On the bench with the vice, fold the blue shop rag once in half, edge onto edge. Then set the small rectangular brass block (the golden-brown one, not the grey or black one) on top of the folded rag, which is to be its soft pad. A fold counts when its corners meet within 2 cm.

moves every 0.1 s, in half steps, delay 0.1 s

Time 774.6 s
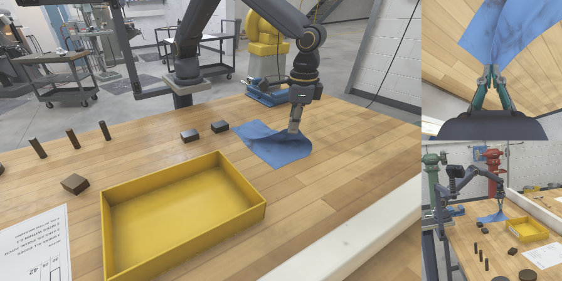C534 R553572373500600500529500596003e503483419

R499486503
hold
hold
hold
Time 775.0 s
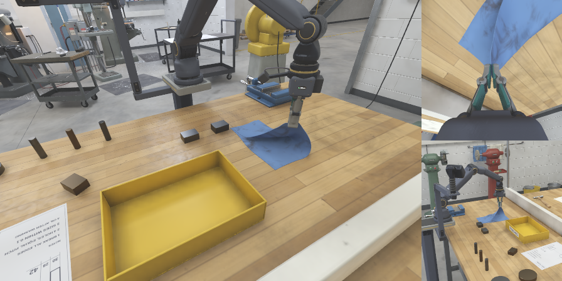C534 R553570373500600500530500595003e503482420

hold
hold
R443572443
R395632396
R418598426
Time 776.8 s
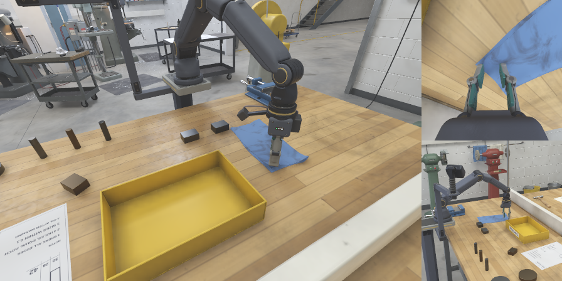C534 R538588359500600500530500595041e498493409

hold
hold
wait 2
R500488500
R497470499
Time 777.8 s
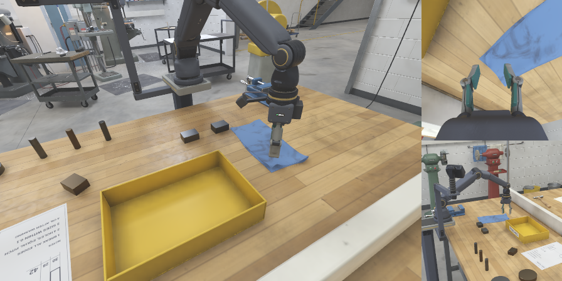C534 R535574358500600499530500596050e493484413

R416448491501504502500
R402472490503506501508
R397490489502506499500
R394496488500504500509
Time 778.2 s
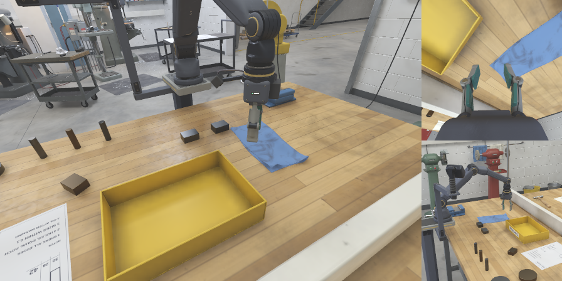C534 R516564356500600500533500594054e482477417

R394500488501504502500
R394502488501506502504
R394500488
R394500488500504500504
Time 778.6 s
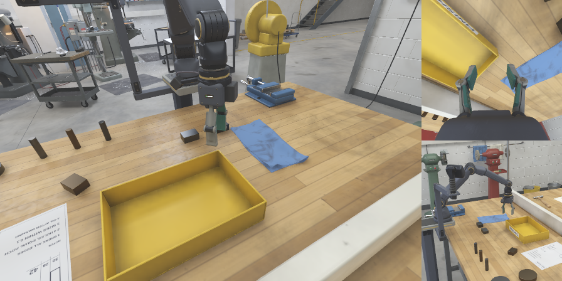C534 R493564354500600500536500593064e471475418

R394500488500506500500
R394500488499506503503
R395500487499504503500
R395500487500504500500
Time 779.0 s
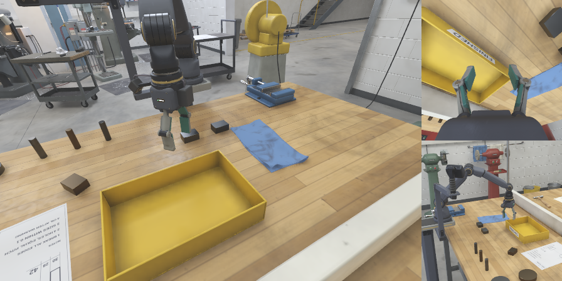C534 R469564352500600500540500592070e461475418

R395500490500506500500
R394500488
R394500488500504500500
R394500488500506500500
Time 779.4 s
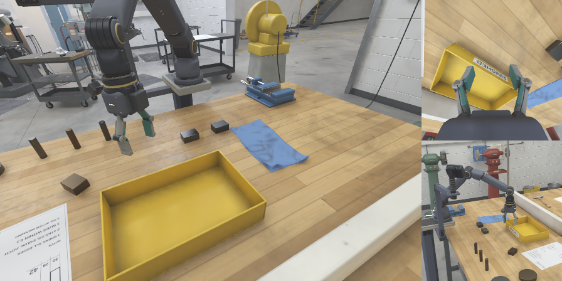C534 R445564349501600500542500591070e451479417

R394502488499506503500
R395502487499504503500
R395506487500504500500
R398514491500506500500e461552479
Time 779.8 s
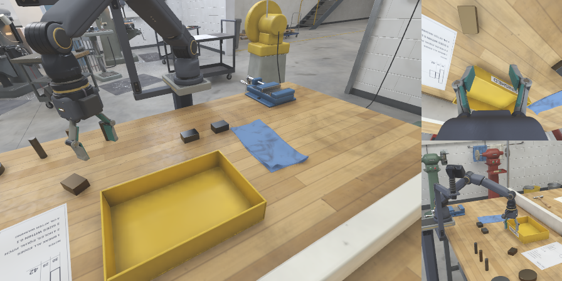C534 R422564347500600500546500589070e441487415

R412534491e475554475
R434548492e479554478
R464546494
R486534497498502501500
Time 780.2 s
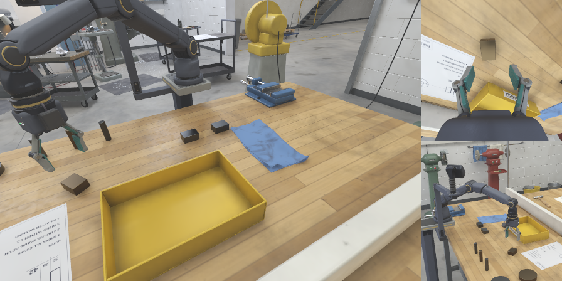C534 R404572345501600500548499588070e435499410

R499516498
R500506500
hold
hold
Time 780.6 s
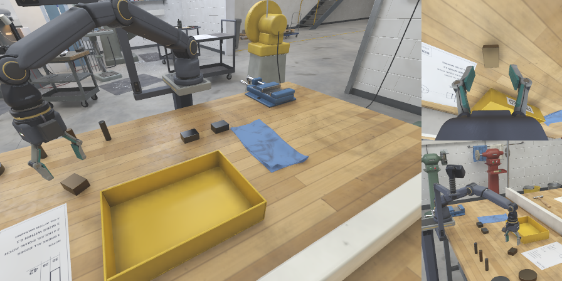C534 R404576345500600500549500587070e435499410

R500508500500500500497
R500518500500500500492
R498534501
R497546499
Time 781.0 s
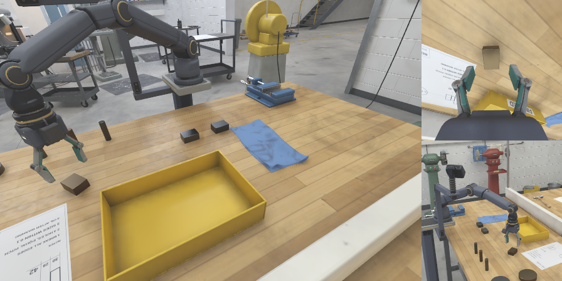C534 R404580345500600500549500587068e435501409

R497546499
R500538500500500500490
R500528500
R500520500
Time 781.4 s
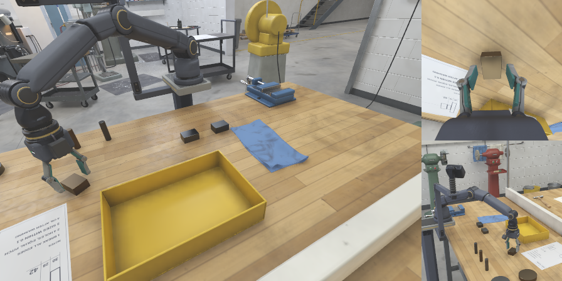C534 R403588345500600500549500587053e434505408

R500510500
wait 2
R500500500500500500460
R500500500500500500460
R500500500500500500460
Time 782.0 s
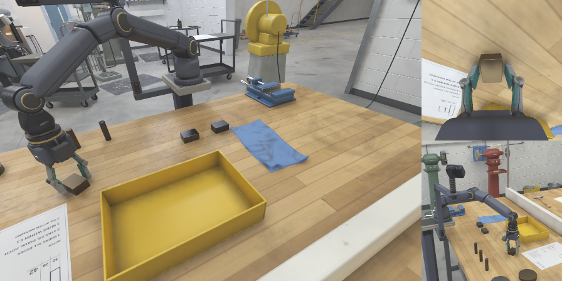C534 R403590345500600500549500587053e434506408

hold
R500500500500500500460
R500500500500500500460
R500500500500500500490
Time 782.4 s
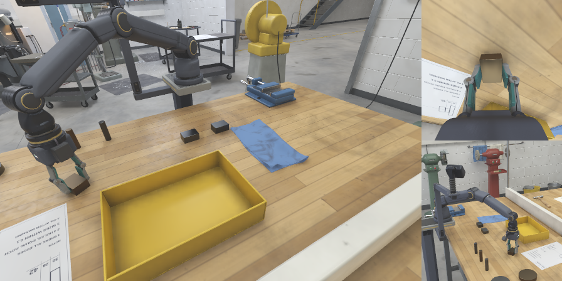C534 R403590345500600500549500587040e434506408

R500500500500500500490
R500500500500500500490
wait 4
R500486500
R502470499
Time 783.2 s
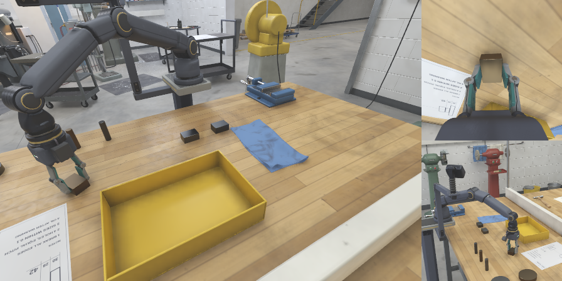C534 R403589345500600500549500587040e434506408

R506440501
R517414504
R540412511500504500500
R567428520500506500500
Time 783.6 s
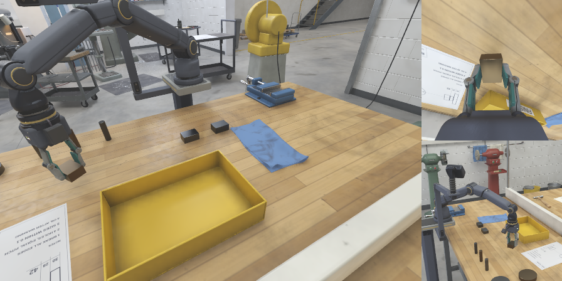C534 R408574346500600500550500587040e437495411

R585456527501508502500
R597480531502512499500
R601492534502514499500
R603496533502512499500
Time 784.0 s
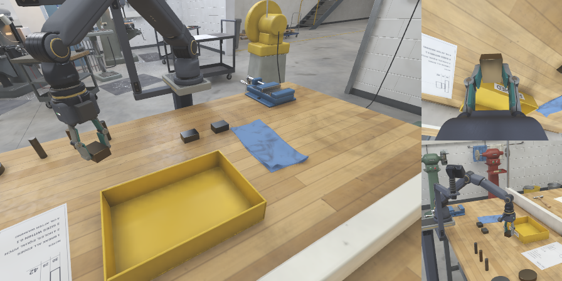C534 R428568352500600500557501582040e449480417

R603496533502512499500
R603496533500512500500
R602498531500512500500
R602498531502512499500
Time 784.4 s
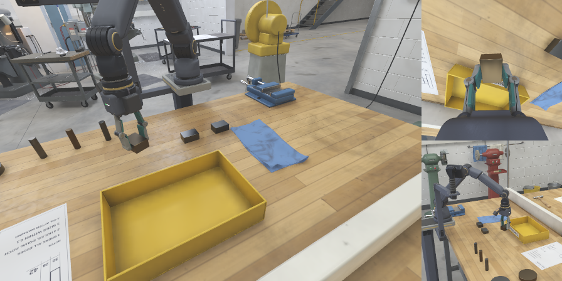C534 R451568359499600500564501577040e460472422

R603496533501514497500
R603496533500514500500
R602498531500512500500
R602498531502512499500
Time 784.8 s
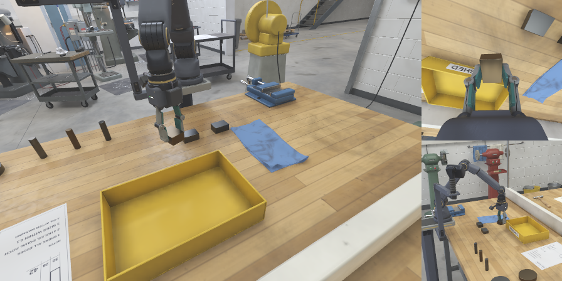C534 R474568366499600499572501570040e471467427

R601496534502512499500
R601496534500512500500
R602498531499512498500
R602498531501512497500
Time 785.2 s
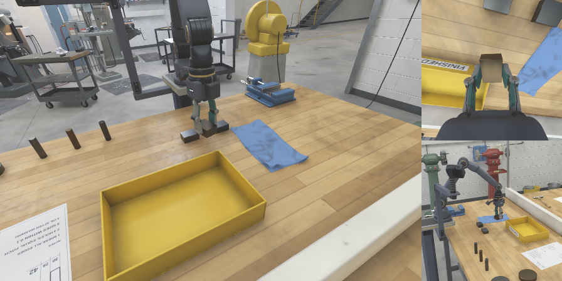C534 R497568373500600499578501562040e481466431

R603498533502512499500
R603498533500512500500
R602502531500512500500
R598508529499512498500
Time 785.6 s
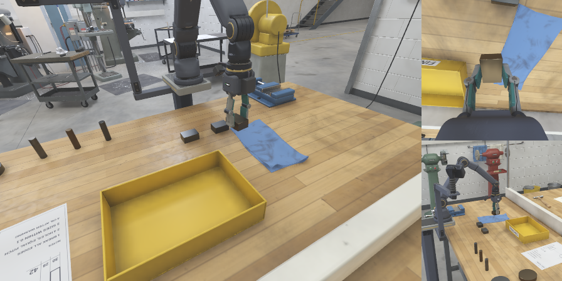C534 R520569380499600500584501555040e491467433

R582528526501508497500
R565544521
R536542513
R512530504500500500500
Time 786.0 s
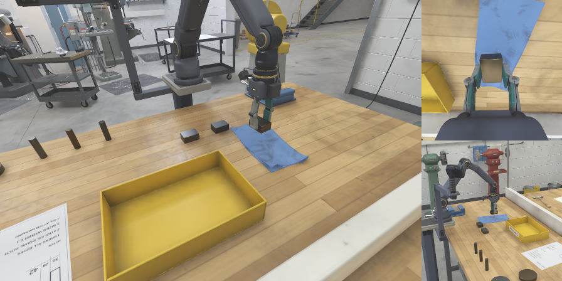C534 R534577385500600500586500552040e500471430

R500514500
R500502500
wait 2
R500506500
R500514500
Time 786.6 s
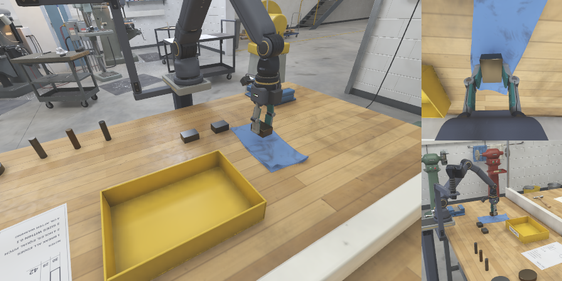C534 R534579385500600500586500552040e501473429

R500524500
R499530498
R498526501
R500520500
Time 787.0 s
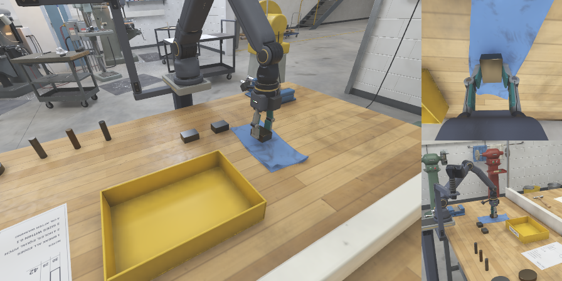C534 R534585385500600500586500552040e503476426

R500514500
R500514500500500500514
hold
R500500500
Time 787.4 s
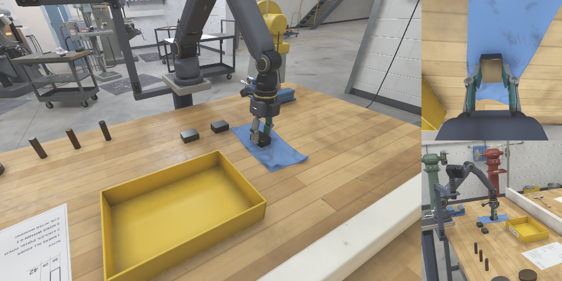C534 R534589385500600500586500552040e503477425

hold
hold
hold
hold
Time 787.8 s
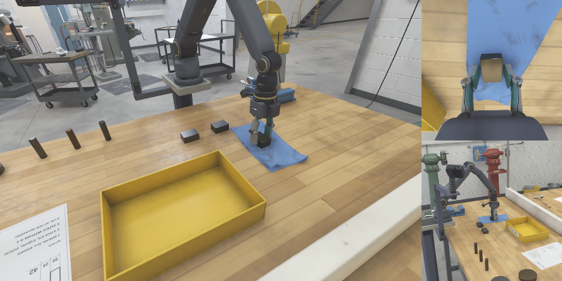C534 R534589385500600500586500552054e503477425

hold
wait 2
R500486500
R500468500500500500503
R498444504
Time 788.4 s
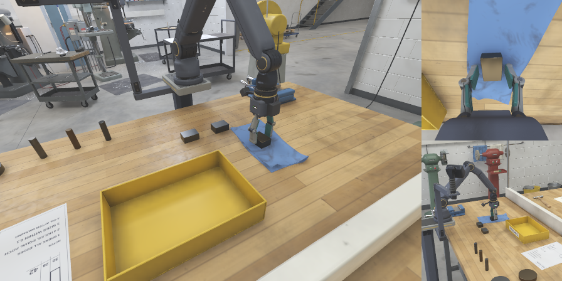C534 R534586385500600500586500552054e502475427

R492422510500500500516
R483410525
R472412539500500500520
R464424548
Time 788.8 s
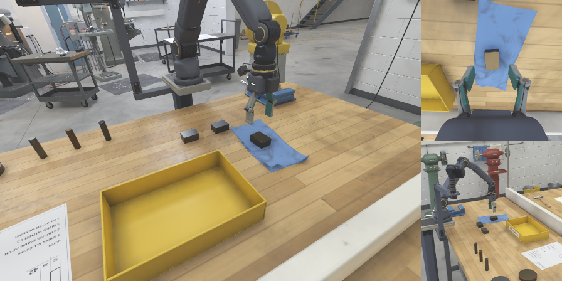C534 R531567390501600499586500552076e495465438

R463438551
R472458539
R481476526
R491490512
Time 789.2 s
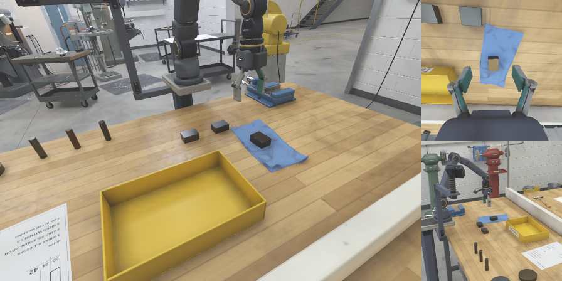C534 R524557399501600499586500552080e487458449

R498496504
hold
hold
hold
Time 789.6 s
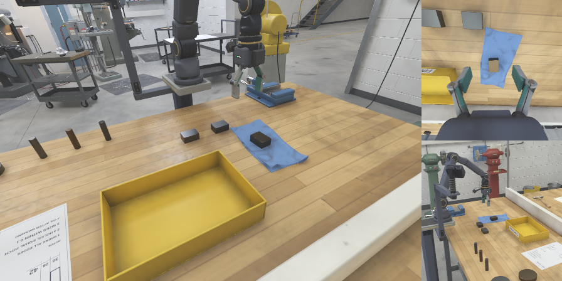C534 R524556399500600500586500552080e487458449

hold
hold
hold
hold
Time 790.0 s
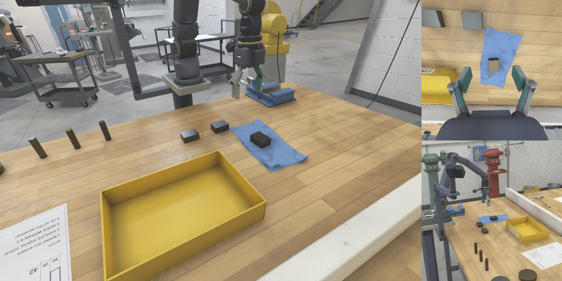C534 R524557399500600500586500552080e487458449

hold
hold
hold
hold
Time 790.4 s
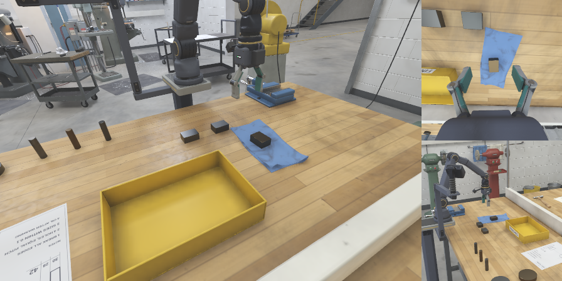C534 R524557399500600500586500552080e487458449

done
